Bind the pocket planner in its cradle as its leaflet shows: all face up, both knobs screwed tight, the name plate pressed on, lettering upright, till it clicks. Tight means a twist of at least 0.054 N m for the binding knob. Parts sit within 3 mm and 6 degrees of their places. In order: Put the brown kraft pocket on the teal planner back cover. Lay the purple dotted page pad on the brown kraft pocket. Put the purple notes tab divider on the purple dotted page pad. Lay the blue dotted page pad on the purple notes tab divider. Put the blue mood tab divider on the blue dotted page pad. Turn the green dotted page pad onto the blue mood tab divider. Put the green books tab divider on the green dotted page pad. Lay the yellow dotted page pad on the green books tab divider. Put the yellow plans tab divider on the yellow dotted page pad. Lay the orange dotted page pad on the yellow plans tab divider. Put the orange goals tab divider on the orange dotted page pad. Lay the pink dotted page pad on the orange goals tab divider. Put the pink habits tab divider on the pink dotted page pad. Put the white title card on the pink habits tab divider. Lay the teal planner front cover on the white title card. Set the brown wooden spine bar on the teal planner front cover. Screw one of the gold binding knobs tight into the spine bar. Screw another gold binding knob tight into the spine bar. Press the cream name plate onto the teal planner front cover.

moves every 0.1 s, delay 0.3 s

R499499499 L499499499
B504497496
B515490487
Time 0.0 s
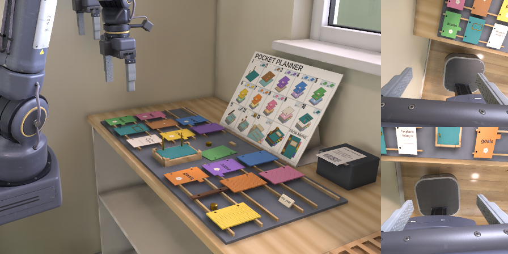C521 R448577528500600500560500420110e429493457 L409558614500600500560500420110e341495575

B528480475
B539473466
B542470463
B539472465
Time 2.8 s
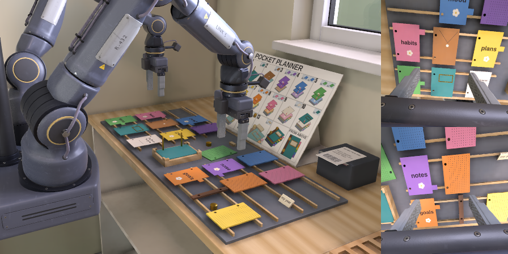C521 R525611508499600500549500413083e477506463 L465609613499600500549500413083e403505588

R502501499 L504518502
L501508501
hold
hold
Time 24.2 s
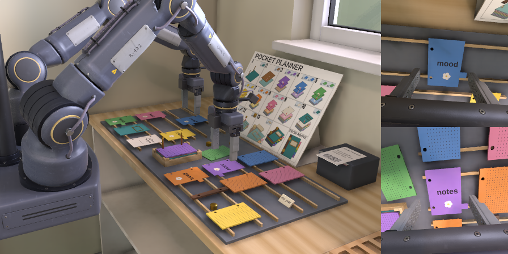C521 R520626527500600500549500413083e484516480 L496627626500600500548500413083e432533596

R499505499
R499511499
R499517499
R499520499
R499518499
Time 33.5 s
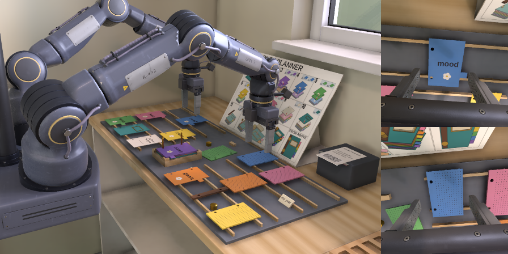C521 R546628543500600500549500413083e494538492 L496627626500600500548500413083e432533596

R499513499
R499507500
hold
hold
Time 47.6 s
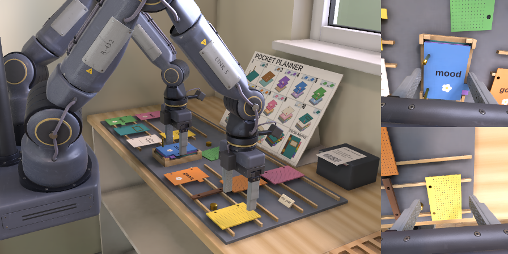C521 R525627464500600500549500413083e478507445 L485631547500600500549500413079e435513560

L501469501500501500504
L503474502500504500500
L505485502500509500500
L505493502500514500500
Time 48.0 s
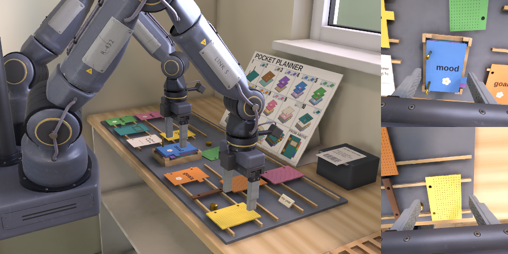C521 R525626464500600500549500413083e478507445 L485623547500600500549500413079e432510561

L504496502500518500500
L504497502500519500500
L504498502500519500500
L505498502500519500500
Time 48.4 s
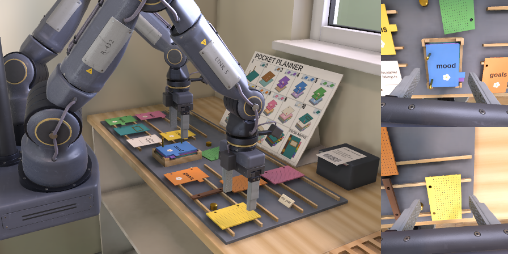C521 R525627464500600500549500413083e478507445 L487618547500600500538500408083e429508563

L505499502500519500500
L505499502500520500500
L506499502500520500500
L506499503500520500500
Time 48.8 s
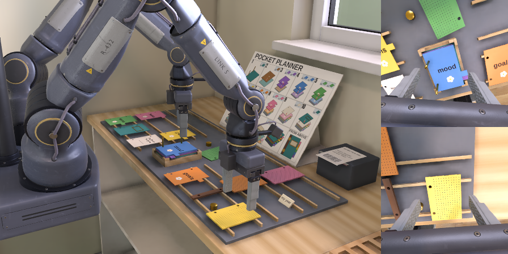C521 R525626464500600500549500413083e478507445 L490617548500600500509500400083e430510565

L506499502500519500500e505508510
L506499502500519500500
L506500502500519500500
L506500502500519499500
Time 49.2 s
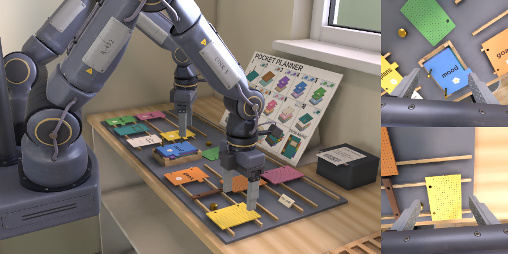C521 R525626464500600500549500413083e478507445 L493617549499600500480500402083e432512568

L506499502500519499500
L506499503500519500500
L506500502500520500500
L506500502500520500500
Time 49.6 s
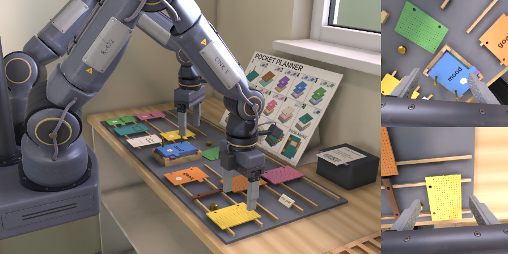C521 R525627464500600500549500413083e478507445 L496617550500600500454500411083e433515571

L506500502500520500500
L506500503500519500500
L506500502500519499500
L505501502500519500500
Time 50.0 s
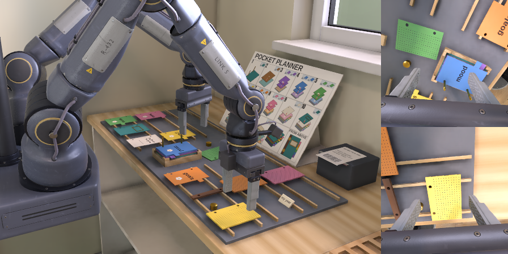C521 R525626464500600500549500413083e478507445 L498617550500600500434500425083e435518574

L505501502500519500500
L505501502500519500500
L505501502500519499500
L505501502500520500500
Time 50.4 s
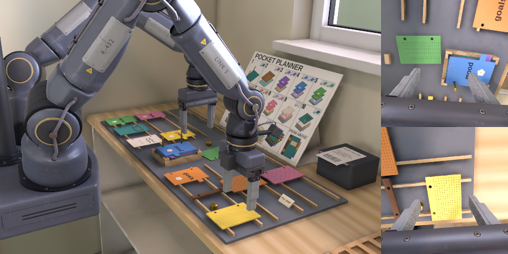C521 R525626464500600500549500413083e478507445 L501617551499600500414500450083e437521576

L505502502500520500500
L506502502500519500500
L506502502500519499500
L506502502500518500500
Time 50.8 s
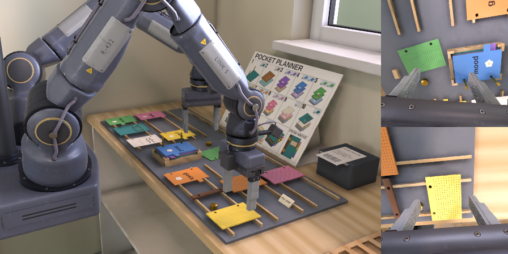C521 R525626464500600500549500413083e478507445 L504618552500600500404500473083e438524577

L506503503500518500500
L507504503500519500500
L507505503500520500500
L507504502500519499500
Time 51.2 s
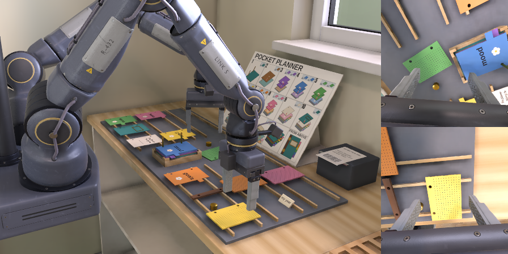C521 R525626464500600500549500413083e478507445 L507619553500600500400500503083e440528578

L507505502500519499500
L507505503500519500500
L507506503500520500500
L506507502500520500500
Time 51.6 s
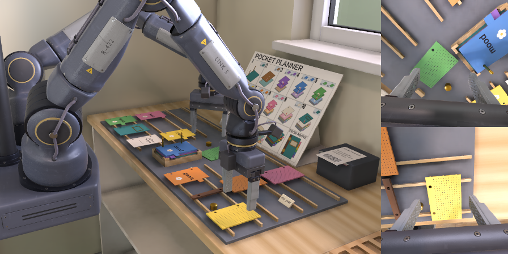C521 R525626464500600500549500413083e478507445 L510621554500600501404500527083e442532579

L506507502500519500500
L506507502500519500500
L506507502499519499500
L506507502500518499500
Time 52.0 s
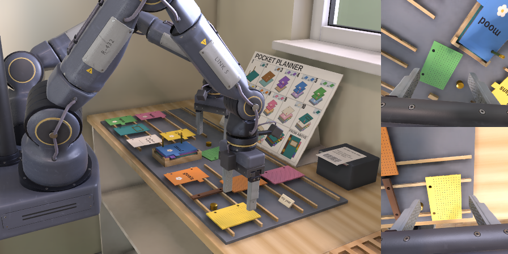C521 R525626464500600500549500413083e478507445 L513624555500600501417499556083e445536580

L505506503500516500500
L502503501500510500500
hold
hold
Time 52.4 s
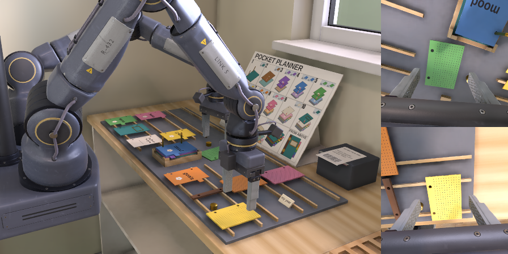C521 R525626464500600500549500413083e478507445 L516628556500600500435500576083e447541580

hold
L499504500
L500509500
L500515501e504513502
L500517501
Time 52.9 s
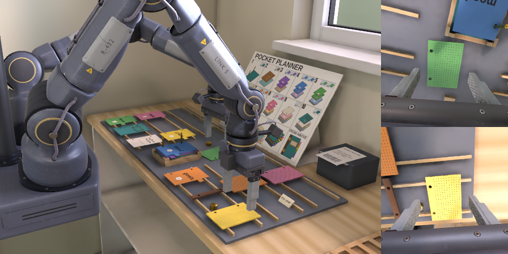C521 R525626464500600500549500413083e478507445 L517628556500600500439500580083e447542580

L499516500
L499511500
L499505500
hold
